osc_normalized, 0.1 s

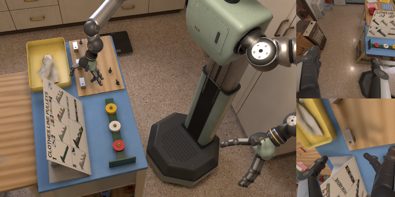R 560 -373 119, 36 -9 -93, -74 58 -34, 94, tips 0 -57 145, 23 103 129, 0 55 147, -23 102 129. L 393 474 467, 72 -15 -68, -27 -96 -8, 126, tips 0 76 145, 23 -74 147, 0 -74 147, -23 -74 147. Base. Camera 912 602 1431, -36 -43 -83, -82 56 7

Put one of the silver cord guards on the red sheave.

[0.005, -0.019, -0.001, -0.055, 0.040, 0.139, -0.61, 0.000, -0.022, 0.000, 0.000, 0.000, 0.000, 0.000, 0.024, 0.000, 0.000, 0.000, 0.000, 0.000, 0.000, 0.000, 0.000, 0.000, 0.000, -1.00, 0.000, 0.000, 0.000, 0.000, 0.000, 0.000, 0.000, 0.000, 0.000, 0.000, 0.000, 0.000, 0.000, 0.000, 0.000]
